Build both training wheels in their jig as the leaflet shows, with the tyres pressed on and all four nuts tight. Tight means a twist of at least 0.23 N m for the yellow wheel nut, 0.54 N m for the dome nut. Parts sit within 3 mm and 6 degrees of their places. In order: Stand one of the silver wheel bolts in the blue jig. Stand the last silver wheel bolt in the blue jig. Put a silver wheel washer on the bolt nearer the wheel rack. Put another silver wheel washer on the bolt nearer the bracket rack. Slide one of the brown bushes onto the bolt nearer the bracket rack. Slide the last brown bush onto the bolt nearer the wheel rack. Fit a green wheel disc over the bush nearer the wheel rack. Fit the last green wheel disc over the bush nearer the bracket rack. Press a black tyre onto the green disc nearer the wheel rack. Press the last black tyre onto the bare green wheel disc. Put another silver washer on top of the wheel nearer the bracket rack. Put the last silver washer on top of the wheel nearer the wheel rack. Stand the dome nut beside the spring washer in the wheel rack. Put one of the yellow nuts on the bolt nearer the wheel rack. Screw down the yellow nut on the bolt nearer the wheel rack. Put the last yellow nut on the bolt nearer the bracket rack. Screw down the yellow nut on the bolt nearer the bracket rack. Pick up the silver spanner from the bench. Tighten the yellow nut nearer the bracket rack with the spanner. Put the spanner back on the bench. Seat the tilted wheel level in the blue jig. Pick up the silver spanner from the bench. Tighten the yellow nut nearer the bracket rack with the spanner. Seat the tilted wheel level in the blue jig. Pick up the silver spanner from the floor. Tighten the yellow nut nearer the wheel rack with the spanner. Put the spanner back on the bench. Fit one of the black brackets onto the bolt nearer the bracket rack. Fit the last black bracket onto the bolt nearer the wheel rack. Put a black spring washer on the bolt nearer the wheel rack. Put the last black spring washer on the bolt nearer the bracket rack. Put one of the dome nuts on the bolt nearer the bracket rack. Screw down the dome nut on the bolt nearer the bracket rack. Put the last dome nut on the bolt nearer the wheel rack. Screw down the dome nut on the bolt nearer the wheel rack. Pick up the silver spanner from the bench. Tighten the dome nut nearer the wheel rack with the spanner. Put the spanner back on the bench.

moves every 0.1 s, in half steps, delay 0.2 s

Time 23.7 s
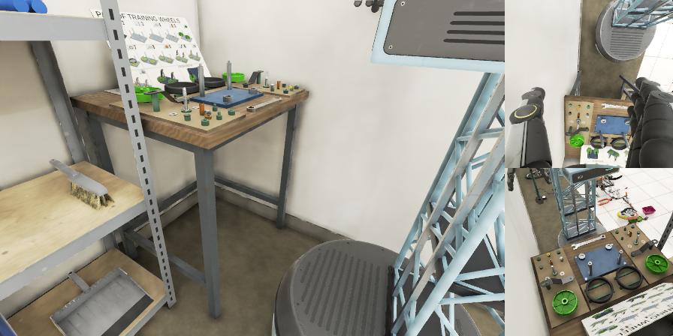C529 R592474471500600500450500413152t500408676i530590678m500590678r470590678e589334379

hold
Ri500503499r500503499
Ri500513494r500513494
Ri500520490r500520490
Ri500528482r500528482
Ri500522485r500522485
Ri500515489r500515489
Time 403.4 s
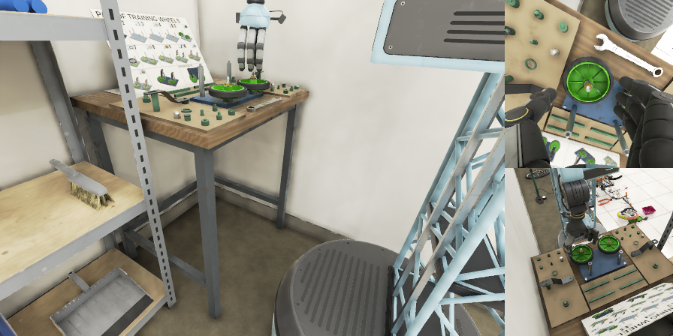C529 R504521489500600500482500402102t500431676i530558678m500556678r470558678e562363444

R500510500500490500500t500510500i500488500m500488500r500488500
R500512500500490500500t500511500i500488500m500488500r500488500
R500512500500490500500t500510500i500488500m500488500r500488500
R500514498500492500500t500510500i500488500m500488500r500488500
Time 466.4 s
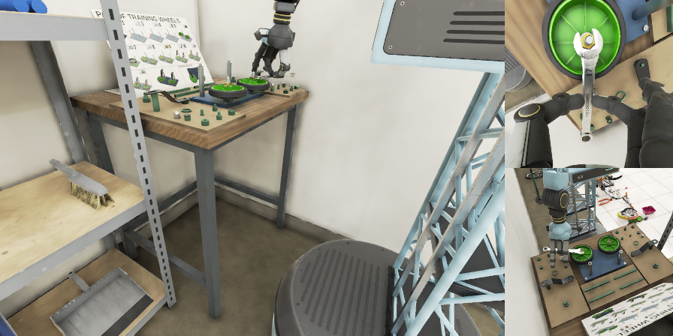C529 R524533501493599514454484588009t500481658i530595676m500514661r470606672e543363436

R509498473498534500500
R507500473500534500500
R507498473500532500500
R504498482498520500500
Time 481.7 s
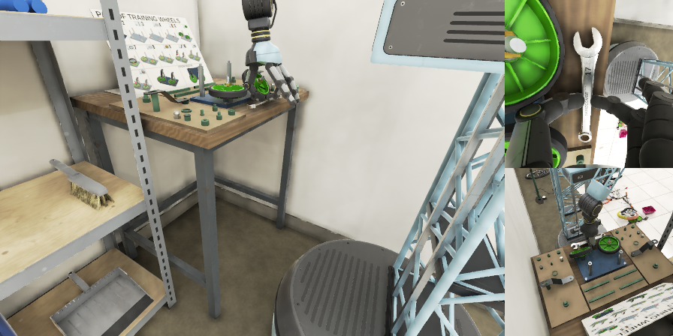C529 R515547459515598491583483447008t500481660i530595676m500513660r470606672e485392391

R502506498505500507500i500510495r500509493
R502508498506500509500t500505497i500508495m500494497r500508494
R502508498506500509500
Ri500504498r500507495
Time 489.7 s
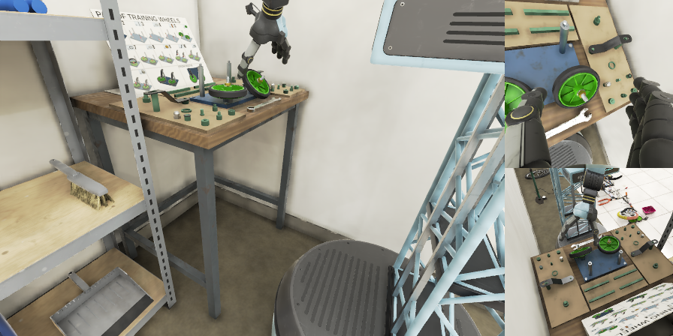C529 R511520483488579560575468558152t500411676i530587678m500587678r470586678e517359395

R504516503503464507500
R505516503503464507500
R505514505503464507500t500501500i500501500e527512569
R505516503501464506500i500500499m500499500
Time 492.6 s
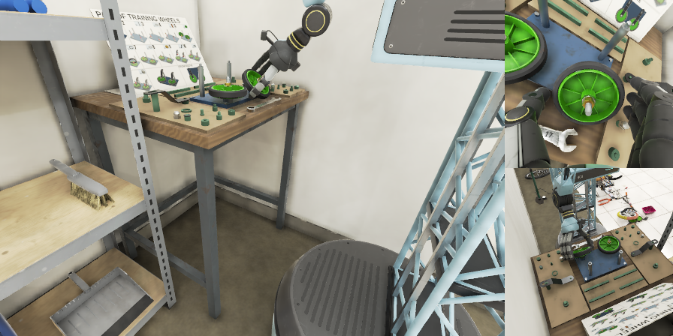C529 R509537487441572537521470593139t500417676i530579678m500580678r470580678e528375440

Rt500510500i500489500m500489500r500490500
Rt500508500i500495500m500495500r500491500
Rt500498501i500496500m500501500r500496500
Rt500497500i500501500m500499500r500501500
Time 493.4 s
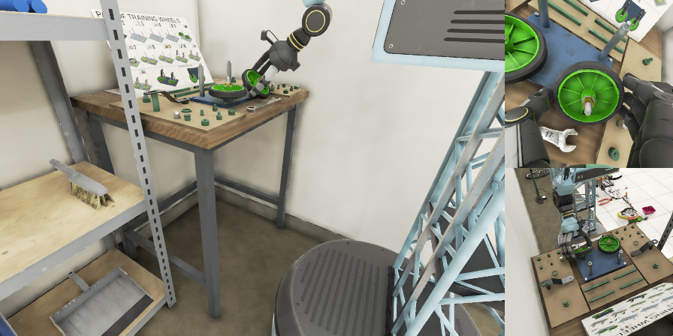C529 R509537487441572537521470593122t500425676i530566678m500571678r470567679e528375440

Rt500514501i500492500m500487501r500493500
Rt500515501i500492500r500493500
Rm500486501r500492500
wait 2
Rt500514501m500488501r500494500
Ri500494500r500495500
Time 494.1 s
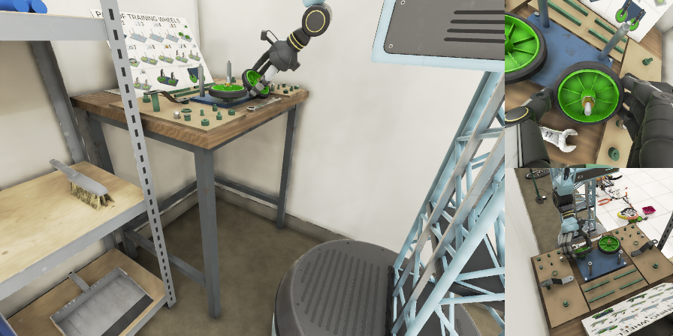C529 R509537487441572537521470593120t500426676i530563678m500570678r470564678e528375440

Rt500513501
Rt500512502i500495501m500489501r500496501
Rt500511502m500490501
Rt500510501i500496500
Rr500496500
Rt500512501i500495500r500495500
hold
Rr500496500
Rt500511501
Rt500514502i500493501m500488501r500494501
Rt500515502
R500496498
R500492498i500493500r500494500
R500488498
R502488500
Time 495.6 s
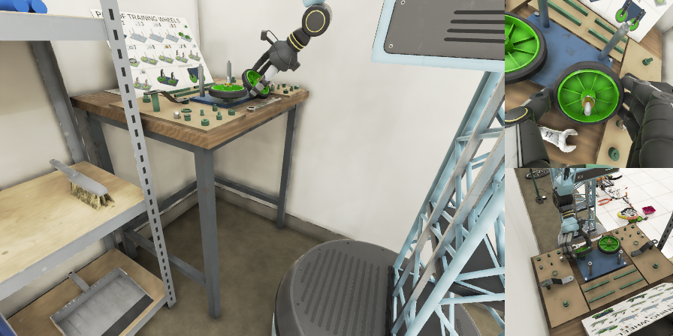C529 R509537486441572537521470593120t500426676i530563679m500570678r470564679e528375439

R500488500499500494500
R496490501499498484500
R492490500501498476500
R490492498502498470500e476472436
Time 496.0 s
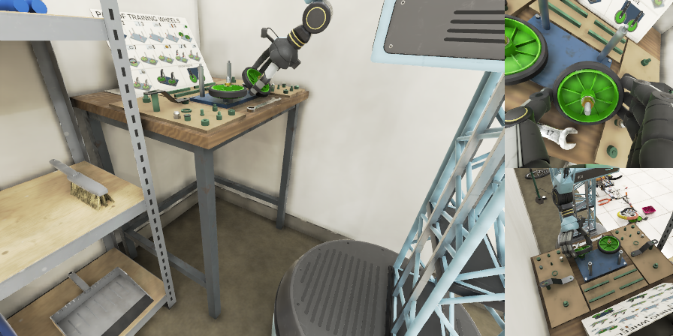C529 R509535486443574536520469593120t500426676i530563678m500570678r470564678e529371436

R490494498502498470500
R488492500502498470500
R490494500502500470500
R490494498502500470500
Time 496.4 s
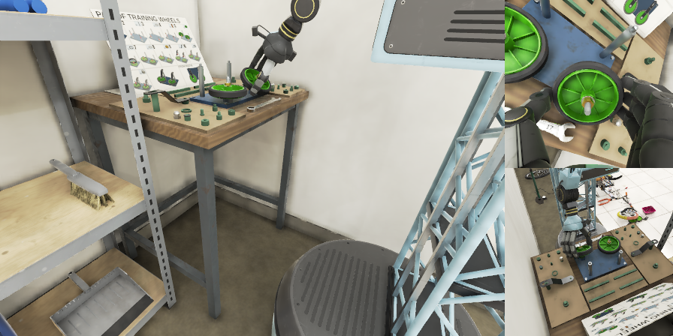C529 R507534486458583536512465593120t500426676i530563678m500570678r470564678e525366424

R490494498502500468500
R490496500502498468500
R488496500502498470500
R488498498502498470500
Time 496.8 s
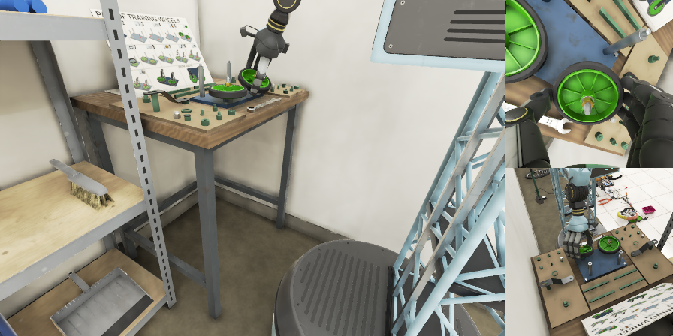C529 R506533486476590537504463593120t500426676i530563678m500570678r470564678e520364415

R492498498501498476500
R496502499495498485500
R499500504491500494500
R503500507488500498500
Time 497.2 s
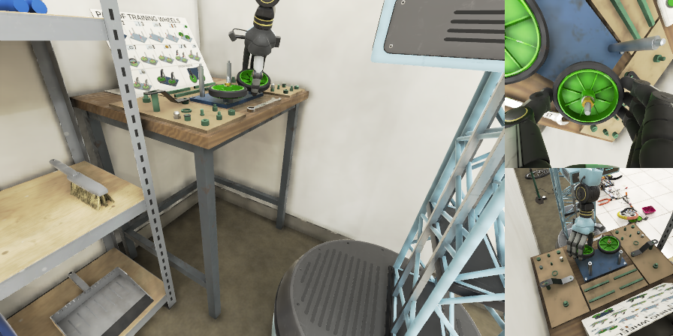C529 R504533486492592538495462592120t500426676i530563678m500570678r470564678e518364412

R499498504488498498500
R499498504488496498500
R499498504486496497500
R499500504486498499500
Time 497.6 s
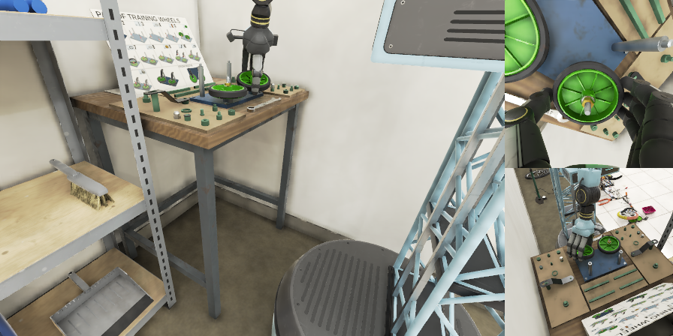C529 R504533487494595530494469595120t500426676i530563678m500570678r470564678e530362423

R499500506486498499500
R499500506484498499500e557510552
R499500506480498496500
R499502506478496496500
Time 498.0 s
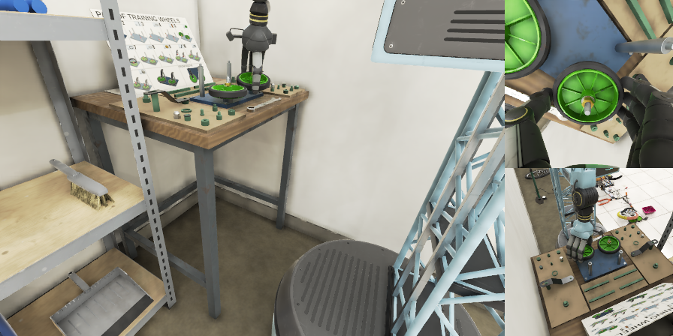C529 R504534487496598522491478597120t500426676i530563678m500570678r470564678e543363435

R498504510475496495500e551526561
R498504510473496494500
R497502505480498498500
hold
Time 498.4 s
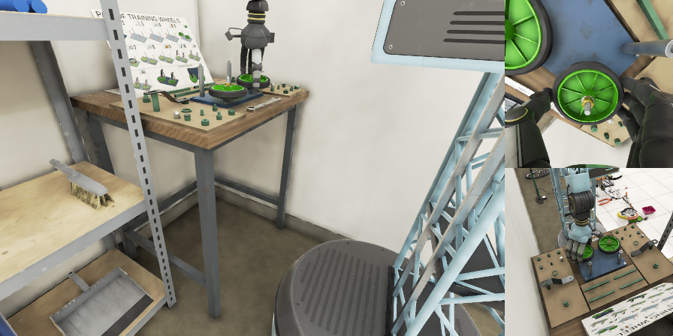C529 R504534489499600506488494599120t500426676i530563678m500570678r470564678e552368446

hold
hold
hold
hold
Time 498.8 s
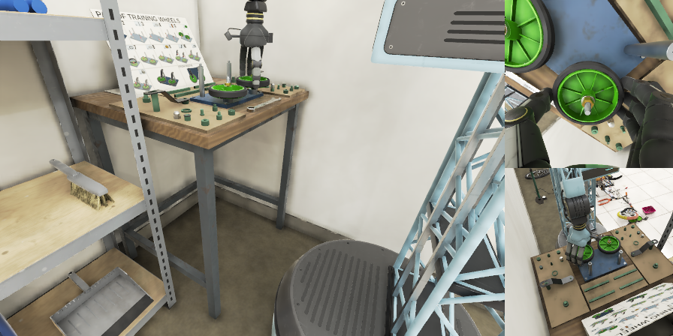C529 R504534489500600500488500599120t500426676i530563678m500570678r470564678e554369449

hold
R502500500
R502500502
R504500503
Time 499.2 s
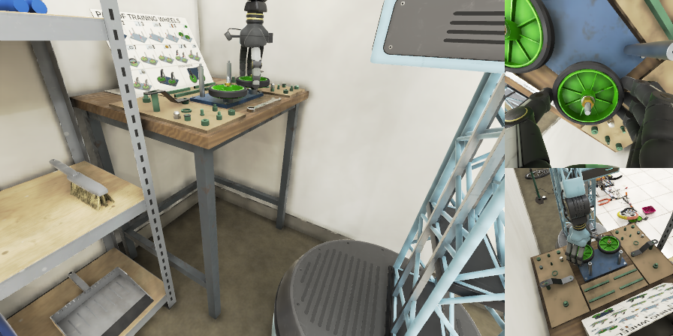C529 R504535489500600500488500599120t500426676i530563678m500570678r470564678e554369449

R502500502
hold
hold
R500500500
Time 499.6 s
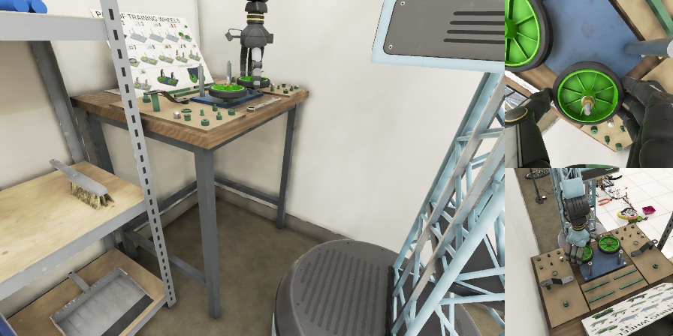C529 R504535489500600500488500599120t500426676i530563678m500570678r470564678e554369449

R500502500
R500504500
R500504500
R500504500
R500504500
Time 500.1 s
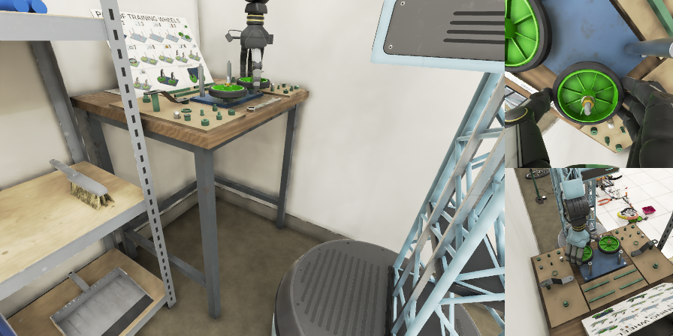C529 R504536490500600500488500599120t500426676i530563678m500570678r470564678e554370449

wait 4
R502504498
hold
R502506498
hold
R502508498
hold
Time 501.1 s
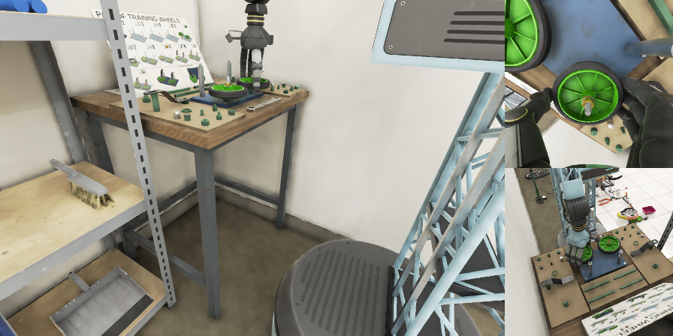C529 R504536489499600500488500599120t500426676i530563678m500570678r470564678e554370449

hold
hold
R502502500
R502496500
R500496500500498498500
R500498502500494498500
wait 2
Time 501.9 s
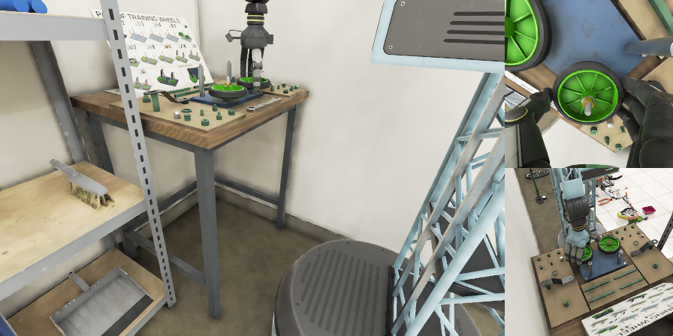C529 R504536490500600500486500599120t500426676i530563678m500570678r470564678e554370449

hold
R502502500
hold
R502504500
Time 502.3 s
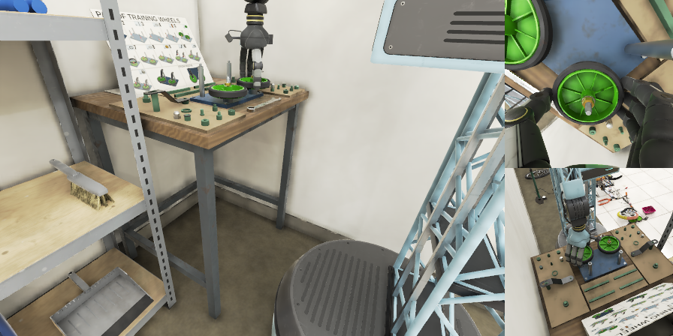C529 R504536490500600500485500599120t500426676i530563678m500570678r470564678e554370449

hold
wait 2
R502502500500494500500
R502502500500486500500
R502502500500482500500
